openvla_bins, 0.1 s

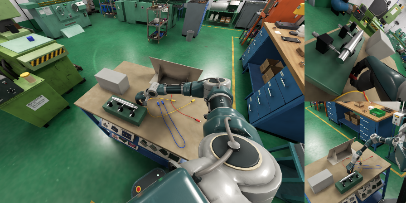R -86 21 795, 1 59 80, -92 -32 25, 9, tips 14 32 125, 23 56 126, 7 55 125, -10 43 56, -22 42 51. Base. Head -30 52. Camera 689, 0 -61 -79

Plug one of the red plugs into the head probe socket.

128 128 127 128 128 128 0 128 128 128 128 128 128 128 128 128 128 128 128 128 128 128 128 128 128 128 128
